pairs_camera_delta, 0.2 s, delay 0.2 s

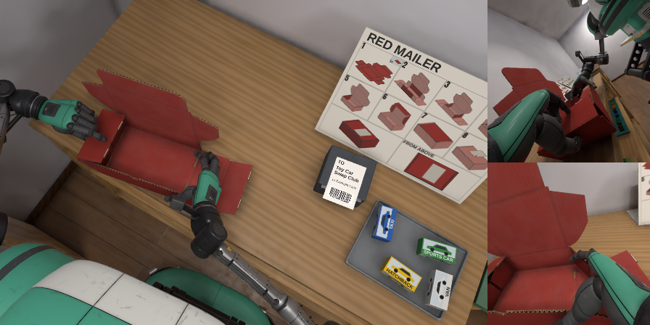R -150 34 952, -66 -18 73, 55 -78 30, 96, tips 14 -20 117, 24 112 120, 2 126 114, -13 120 113, -28 111 98. L -371 -60 958, 62 45 64, -72 1 69, 31, tips 15 -14 125, 15 -77 126, 6 -43 74, -10 -41 66, -21 -39 60. Base. Camera 960, 2 -34 -94

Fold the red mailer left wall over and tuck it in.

R: position x=+0 y=+1 z=+2 rotation rx=-0.2 ry=-0.4 rz=+0.0 thumb thumb_x=-1 thumb_y=+0 thumb_z=+1 index index_x=-2 index_y=+3 index_z=-1 middle middle_x=+2 middle_y=-7 middle_z=+3 ring ring_x=+0 ring_y=+0 ring_z=+0 little little_x=+0 little_y=+0 little_z=+0 | L: position x=+24 y=+7 z=-5 grip=-11 thumb thumb_x=+1 thumb_y=-7 thumb_z=-1 index index_x=+1 index_y=+9 index_z=-1 middle middle_x=+0 middle_y=+0 middle_z=-3 ring ring_x=+0 ring_y=+0 ring_z=-3 little little_x=+0 little_y=-1 little_z=-2 | base forward=+0 left=+0 turn_left=+0.0
